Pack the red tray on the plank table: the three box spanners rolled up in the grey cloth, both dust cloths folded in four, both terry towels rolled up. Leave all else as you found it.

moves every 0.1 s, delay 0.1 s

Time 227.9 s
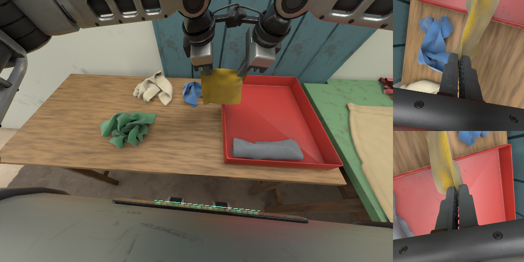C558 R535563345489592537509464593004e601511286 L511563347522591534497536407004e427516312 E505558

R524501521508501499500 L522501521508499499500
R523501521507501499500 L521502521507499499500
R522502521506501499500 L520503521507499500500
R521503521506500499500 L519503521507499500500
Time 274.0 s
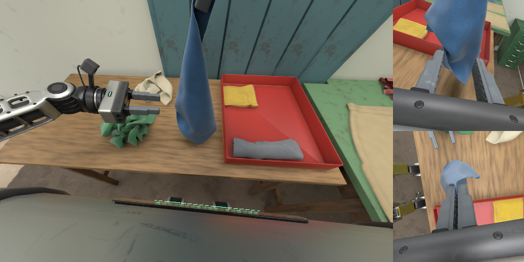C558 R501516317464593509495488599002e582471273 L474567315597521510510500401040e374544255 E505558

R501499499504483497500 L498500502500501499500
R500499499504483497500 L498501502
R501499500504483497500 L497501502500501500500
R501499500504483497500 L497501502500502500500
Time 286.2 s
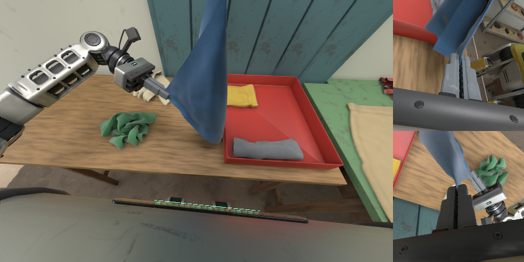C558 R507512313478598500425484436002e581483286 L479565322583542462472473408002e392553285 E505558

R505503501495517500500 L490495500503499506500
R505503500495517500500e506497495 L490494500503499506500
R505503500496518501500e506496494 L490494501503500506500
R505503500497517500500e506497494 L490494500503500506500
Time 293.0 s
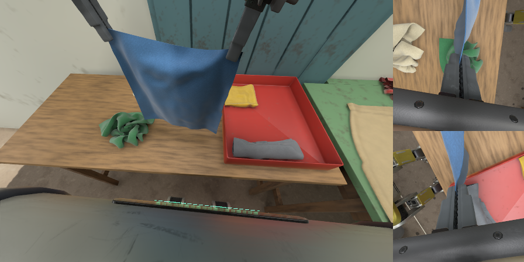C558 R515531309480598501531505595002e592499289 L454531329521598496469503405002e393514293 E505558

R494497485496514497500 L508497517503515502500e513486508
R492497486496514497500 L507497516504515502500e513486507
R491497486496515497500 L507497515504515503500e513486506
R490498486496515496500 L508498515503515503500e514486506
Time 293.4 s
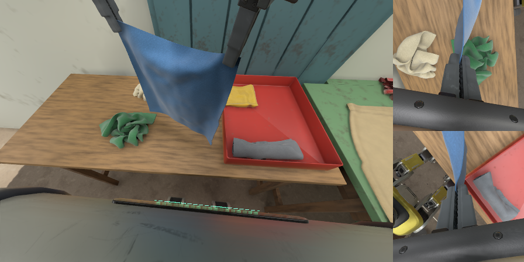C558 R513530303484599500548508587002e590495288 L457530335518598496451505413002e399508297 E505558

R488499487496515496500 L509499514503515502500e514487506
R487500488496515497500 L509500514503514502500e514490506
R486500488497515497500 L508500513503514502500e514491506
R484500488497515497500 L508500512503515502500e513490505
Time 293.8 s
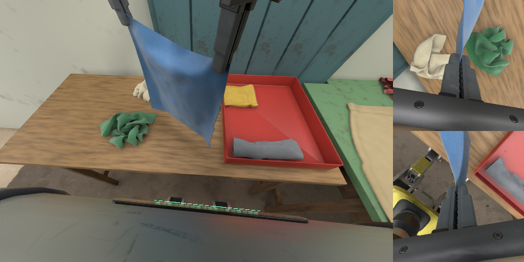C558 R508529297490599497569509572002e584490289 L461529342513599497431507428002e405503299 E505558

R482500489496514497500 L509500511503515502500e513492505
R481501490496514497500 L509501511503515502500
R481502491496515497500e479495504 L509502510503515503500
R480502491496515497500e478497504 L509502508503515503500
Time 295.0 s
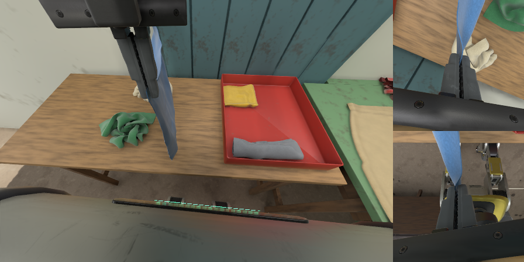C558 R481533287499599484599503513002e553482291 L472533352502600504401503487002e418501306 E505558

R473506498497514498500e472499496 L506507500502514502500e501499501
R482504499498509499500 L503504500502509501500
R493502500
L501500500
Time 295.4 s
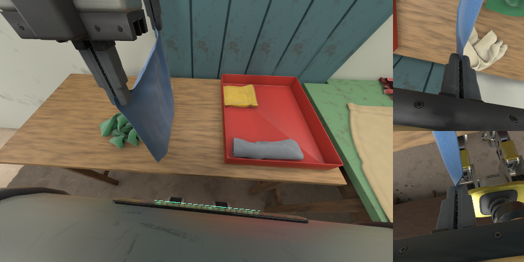C558 R471535286499598480600500495002e543482290 L474536353500600507400500505002e420501306 E505558

hold
hold
hold
hold
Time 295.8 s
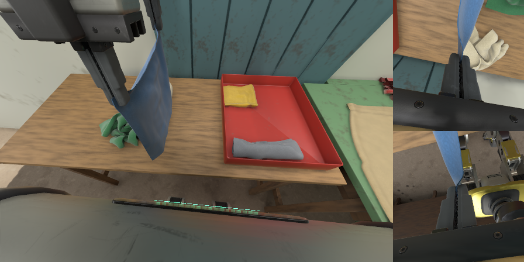C558 R470536286499598480600500494002e543483290 L475536353501600507400500506002e419501306 E505558

hold
hold
hold
hold
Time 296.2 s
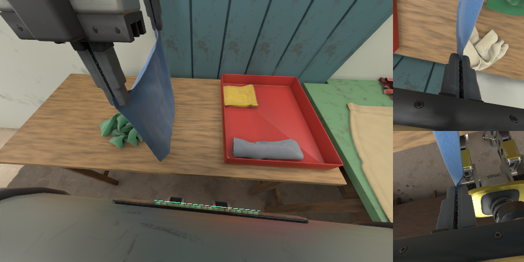C558 R470536286499598480600500494002e543483290 L475536353501600507400500506002e419501306 E505558

hold
hold
hold
hold
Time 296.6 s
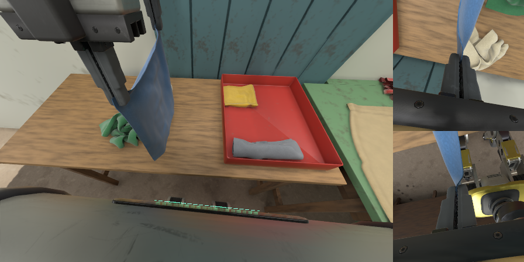C558 R470536286499598480600500494002e543483290 L475536353501600507400500506002e419501306 E505558

hold
hold
hold
hold
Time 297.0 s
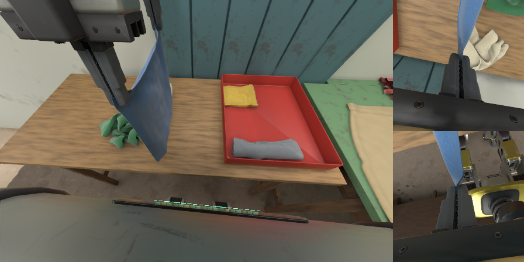C558 R470536286499598480600500494002e543483290 L475536353501600507400500506002e419501306 E505558

hold
hold
hold
hold
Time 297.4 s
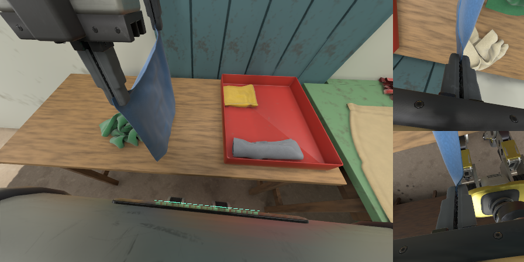C558 R470536286499598480600500494002e543483290 L475536353501600507400500506002e419501306 E505558

hold
hold
hold
hold
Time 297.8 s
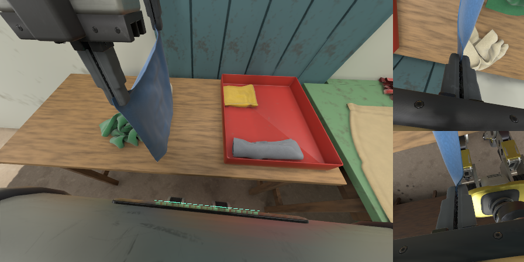C558 R470536286499598480600500494002e543483290 L474536353501600507400500506002e419501306 E505558

R489508501 L488508501500501501500
R478517502499501499500 L478517502
R475522501 L475522502
R481522501501500500500 L481521501499500500500
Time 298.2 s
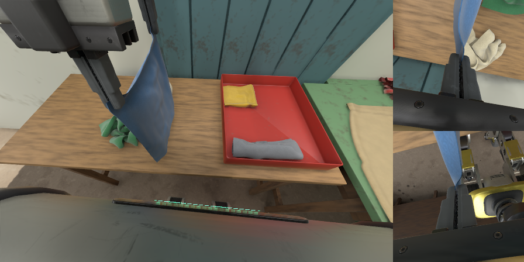C558 R466539286499598479600500493002e538485290 L470539353500600507400500507002e415503305 E505558

R493521501 L493521500
R503521500502500500500 L503521500
R513522500502500500500e512500504 L512522500
R521523498 L520523499
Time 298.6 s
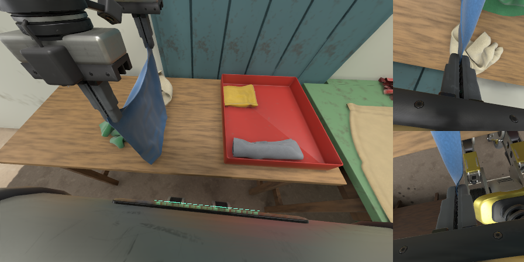C558 R462548287499598481600499493002e534489291 L466548353500600506400500507002e411508305 E505558

R527525498502500500500 L527525498
R529526498 L530527498e518508509
R531527498501500500500 L532528498e520508509
R532528498501500500500 L533528498e522510509
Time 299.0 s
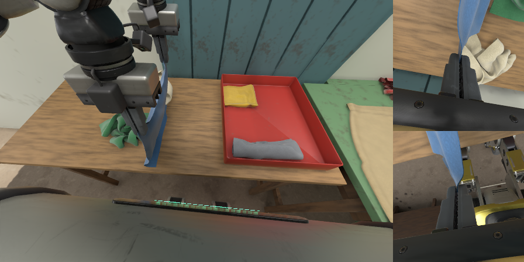C558 R472559286499599483600500494002e543489294 L476559353500600506400499507002e417512308 E505558

R533528498502500500500 L533528498e524511509
R534528498 L533528498
R534526498501500500500 L534527498
R534526498502501500500e522501500 L534527498
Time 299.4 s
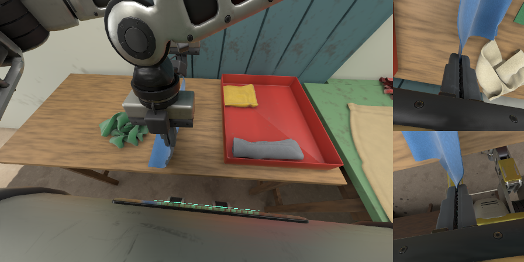C558 R486571285499599486600500494002e554491296 L490571352500600506400499507002e428516312 E505558

R533524498 L533524498
R533520498501500499500 L532520498
R531517498501500499500 L531516498
R529513498502500500500 L529513498
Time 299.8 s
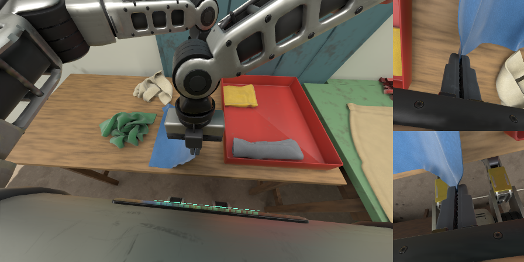C558 R498580284499599487600500493002e564492296 L503580351500600506400499507002e441522314 E505558

R526509498 L526509499
R524505499 L524505499
R522502499e518496493 L523502499
R521499499 L521499498
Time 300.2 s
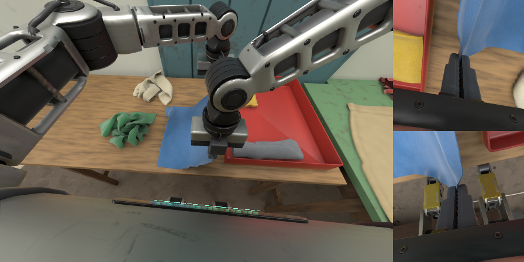C558 R512585283499599489600500493002e574493294 L516585350500600506400499507002e452525314 E505558

R519498499500500499500 L519498498
R517499499 L517498499
R514499499 L515499500
R512499499 L512499499
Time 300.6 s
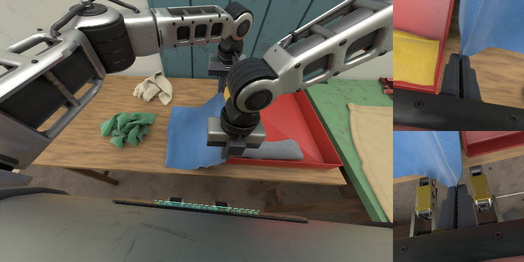C558 R520585283500599489600500493002e581492291 L524585349500600506400500507002e460526313 E505558

R507499499
L502500500
hold
hold
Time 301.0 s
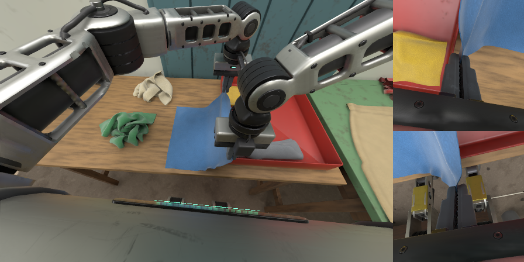C558 R523585282500599489600500493002e584492289 L527585349500600506400500507002e464526312 E505558

hold
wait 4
R488499502498500501500 L487498501
R475498503497500501500 L475497503498500499500e473495506
R467498504497499499500 L468498504498500497500e464496507
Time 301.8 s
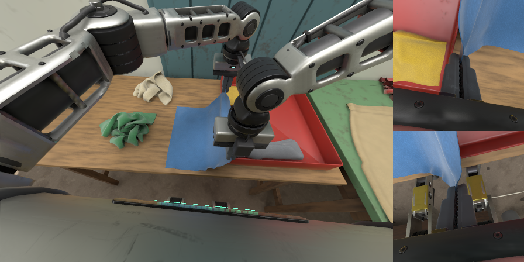C558 R521585283499599488600500493002e583492290 L526585349500600507400499507002e461526312 E505558

R467500503499500497500 L467500504498500494500e458500505
R467503502500500496500 L467503503498500491500e453504503
R467507502500500495500 L467507503498501489500
R467512502499500494500 L467512503498501489500
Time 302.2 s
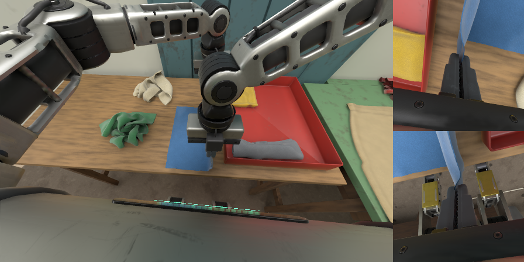C558 R509584284502599486600497494002e568493296 L514584351506600504400506506002e444525314 E505558

R468516503499499494500 L468516504498500488500
R470520503500499495500e455515504 L470520504499500488500
R472523502500500495500 L472524503499500488500
R474526502500500495500 L474526503499500488500
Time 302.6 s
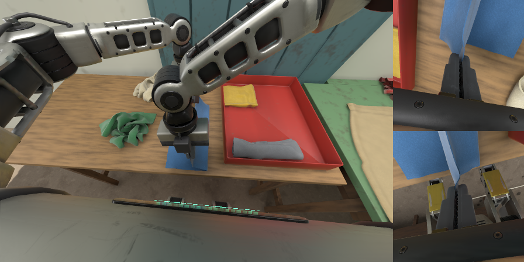C558 R494591285512598485599487495002e549499299 L498591353525597501403525507002e425532311 E505558

R476527502500500495500e471536504 L476528503498500489500
R480528502500499495500e478543504 L480528503499500490500
R483527502500500496500e484542502 L483526503499500492500
R487523501500500497500e488537500 L487522502499500494500
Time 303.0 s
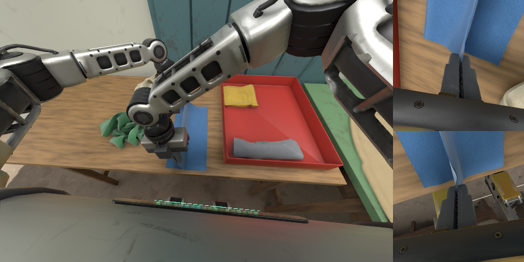C558 R484602286520597484598479495002e535513301 L488602354540591499409540506002e414541306 E505558

R491518501500500498500e493530500 L491518502499500495500
R495514501e498522499 L495514502
R498511501e501516500 L497510502
R499506500e501510500 L499505501500500500500
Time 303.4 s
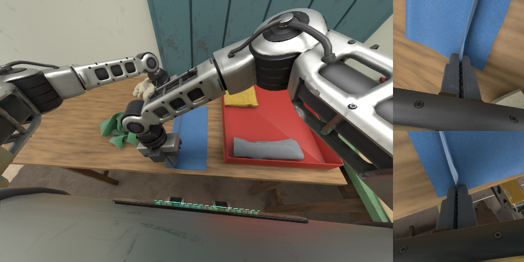C558 R479610287523596484597476495002e532526300 L484610355547588498412547506002e411546303 E505558

Re501503500 L500502501
hold
hold
R500501499500500500507 L500500500500500500514
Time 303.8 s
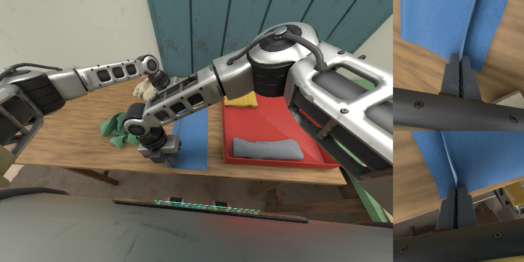C558 R479612287523596484597476495002e532529300 L484612355547588497412547506002e412547303 E505558

L500499500500500500507
R500500500500500500508e501506500
Re504509501
R500499501 L500500500500500500508
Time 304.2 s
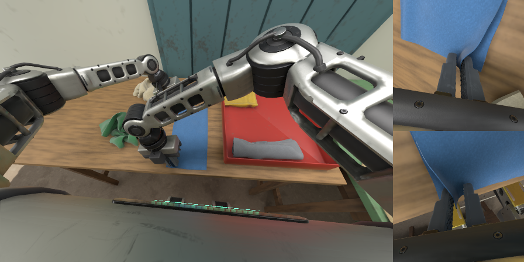C558 R479613286523596484597476495016e532530300 L484612355547588497412547506008e412547303 E505558

hold
hold
hold
R499500500500500500505e499505499 L499500500
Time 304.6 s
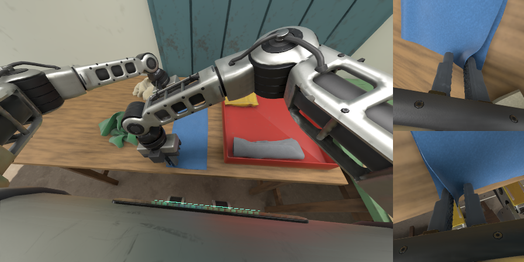C558 R479611287523596485597476495016e533530301 L484610355547588497412547506016e411546303 E505558

R496498500e499505499 L495498500
R493495500e495506498 L489495501500500500505
R491489501500500500497e497505499 L484491501
R492483501e496500499 L482484501
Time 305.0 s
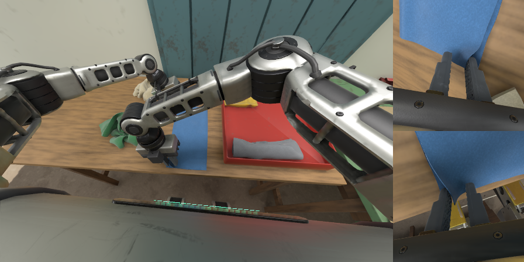C558 R478612287523596484597476495021e532533300 L482611355547588497412547506019e410546303 E505558

R497476503 L482478498
R503472504500499500504 L484474497
R510478504501493502500 L490481494497494501500
R514487504502487504505 L497487493495488501504
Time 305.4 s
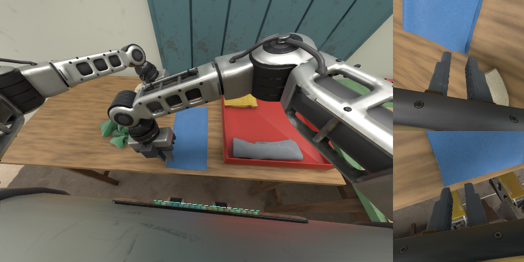C558 R476602288523596485597476496019e533530301 L474603355547588498412547506021e404542300 E505558

R516493505502484505500 L501492491493486502500
R516494506502484505500 L501494490493485502503
R516495508502484505500 L500495489494485502500
R516495509502484505505 L500496488494485502500
